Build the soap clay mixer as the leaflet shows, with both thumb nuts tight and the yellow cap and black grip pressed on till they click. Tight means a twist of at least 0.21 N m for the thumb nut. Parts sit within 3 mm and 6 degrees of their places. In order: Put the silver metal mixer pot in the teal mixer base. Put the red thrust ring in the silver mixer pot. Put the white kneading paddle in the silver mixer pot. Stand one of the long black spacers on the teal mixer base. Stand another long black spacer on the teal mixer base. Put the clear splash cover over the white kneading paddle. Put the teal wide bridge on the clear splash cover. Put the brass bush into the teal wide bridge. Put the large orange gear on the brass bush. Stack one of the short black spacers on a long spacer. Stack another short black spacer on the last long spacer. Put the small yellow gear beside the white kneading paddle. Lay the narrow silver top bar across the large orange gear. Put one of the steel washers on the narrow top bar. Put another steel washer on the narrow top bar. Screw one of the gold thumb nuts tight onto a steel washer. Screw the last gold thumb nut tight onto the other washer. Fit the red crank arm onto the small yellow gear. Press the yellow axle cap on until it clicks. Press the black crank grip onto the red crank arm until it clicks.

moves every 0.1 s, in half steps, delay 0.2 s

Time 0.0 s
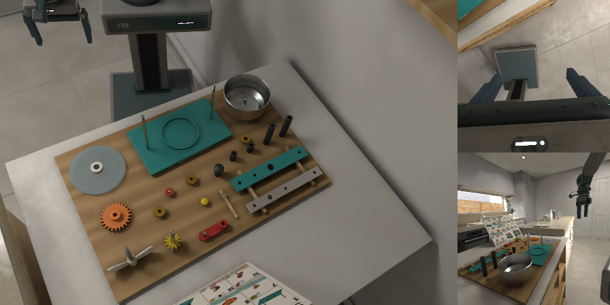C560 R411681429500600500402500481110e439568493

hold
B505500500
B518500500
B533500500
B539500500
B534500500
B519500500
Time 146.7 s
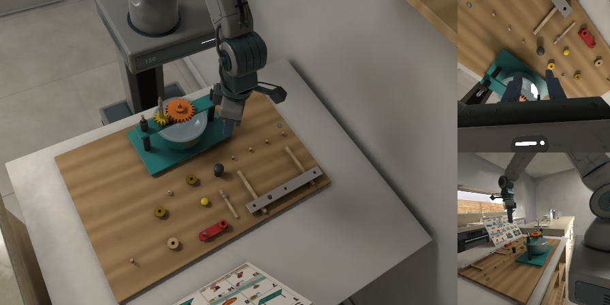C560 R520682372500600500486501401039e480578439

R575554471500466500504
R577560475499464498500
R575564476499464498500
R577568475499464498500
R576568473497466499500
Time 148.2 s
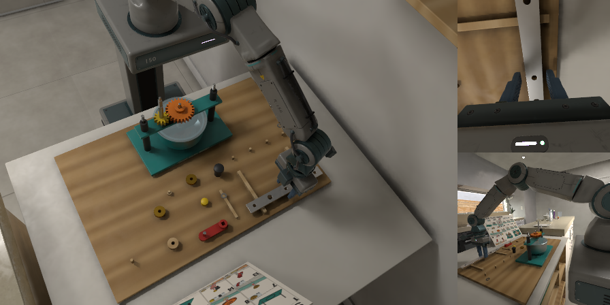C560 R564732357500600501553501415042e510625408

hold
hold
hold
R500500500500500500460
R500500500500500500460
R500500500500500500473
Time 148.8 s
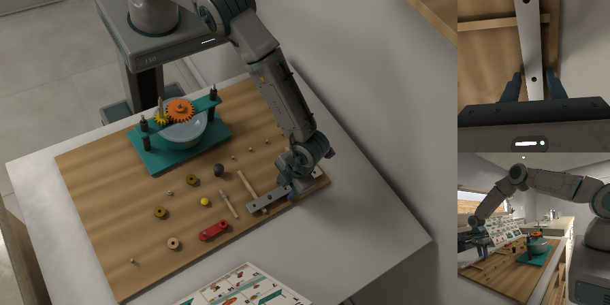C560 R564733357500600501553500415040e511625408

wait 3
R500494500
R500484500
R500468500
R500454500
R500436500
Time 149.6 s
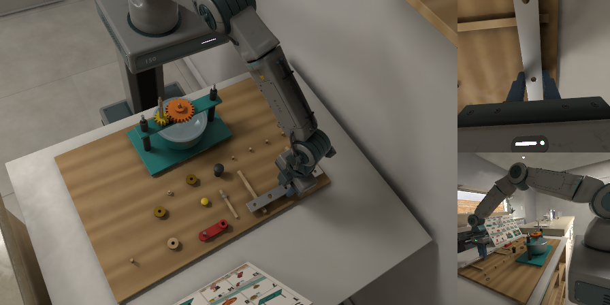C560 R564731357500600501553500415028e510624408

R500424500
R500414500
R500410500
R500406500
R497406499
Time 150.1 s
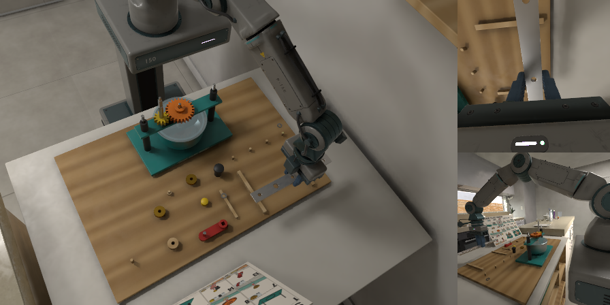C560 R564712357500600500553500415028e507615412

R492408503
R484410508
R471414515
R460424522500498500500
R445438530
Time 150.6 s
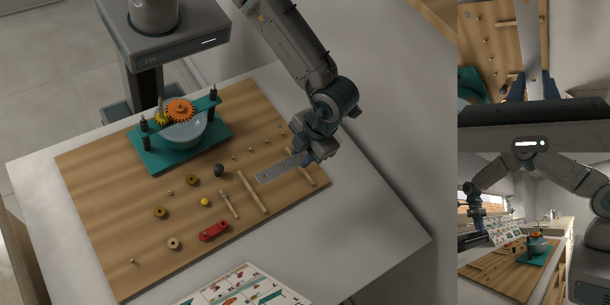C560 R562687358500600500553500415028e502604417

R431452534
R425468539
R421482541
R420492542501498502500
R419496540
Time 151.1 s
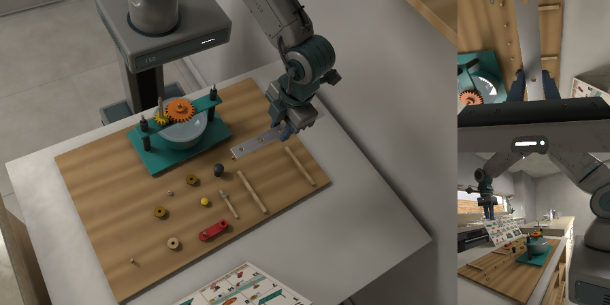C560 R545674367500600500554500416028e490587428

R417498542
R418498543
R418498543
R420498542500498500500
R421498544
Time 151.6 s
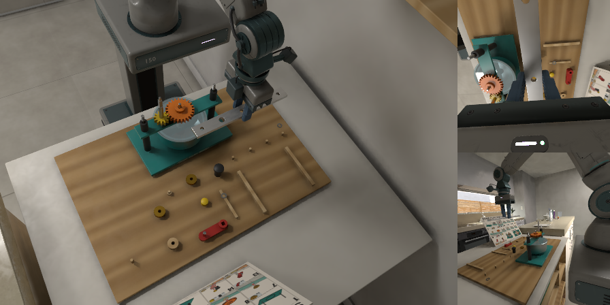C560 R523673379500600500555500416028e477576441

R419498545
R419498545
R420500542501498502500
R423500540
R431504534
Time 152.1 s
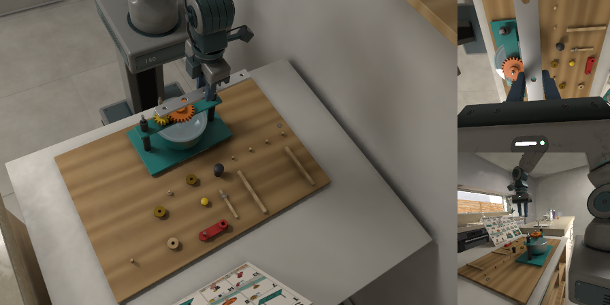C560 R501673390500600500556500417028e468569457

R452516525
R473530513
R489528505
R497518502
R498508501
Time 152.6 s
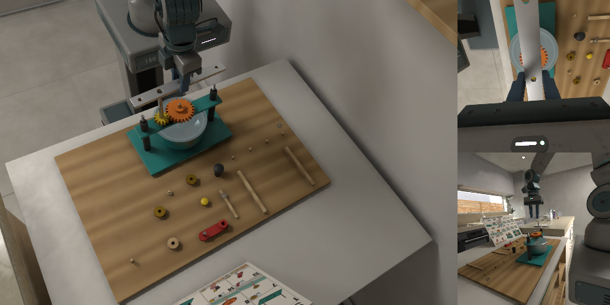C560 R488678397500600500556500417028e465567465

R500502500
hold
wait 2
R500500500
R500504500
R500506500
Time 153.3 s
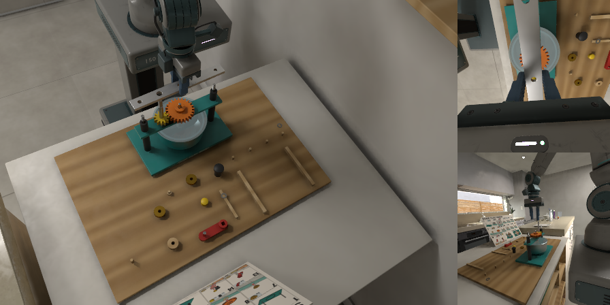C560 R488680397500600500556500417028e465567464

R502508499
R502510499
R500510500
R500510500
R500510500
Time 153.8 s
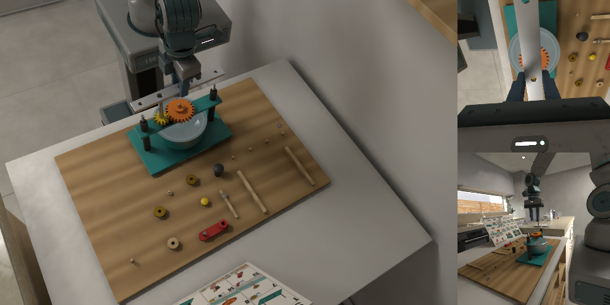C560 R488682397500600500556500417028e465568462

R500512500
R500512500
R498510501
R498508501
R500510500
